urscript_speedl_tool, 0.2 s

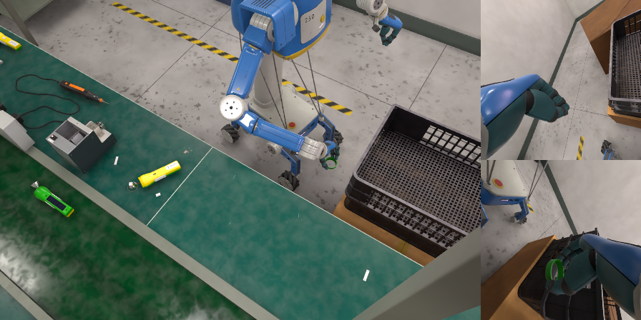R 303 1373 801, 31 93 -22, 58 0 82, 45, tips 15 15 124, 21 75 125, 4 75 126. L 503 1043 1130, 0 100 0, -98 0 -21, 0, tips 13 -45 123, 20 -50 125, 5 -50 124. Base. Camera 2023, -4 86 51, 100 5 0

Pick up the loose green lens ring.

speedl(in_tool([-0.025, 0.019, -0.068, -0.16, 0.17, 0.21]), a=5) # right
rq_move(174) # right
set_thumb([0.000, 0.000, 0.000]) # right
set_index([0.000, 0.000, 0.000]) # right
set_middle([0.000, 0.000, 0.000]) # right
speedl(in_tool([0.044, -0.013, 0.016, -0.53, 0.22, -0.22]), a=5) # left
rq_move(210) # left
set_thumb([-0.006, 0.170, 0.037]) # left
set_index([0.007, -0.165, 0.030]) # left
set_middle([-0.006, -0.126, 0.019]) # left
set_base([0.000, 0.000, 0.00])
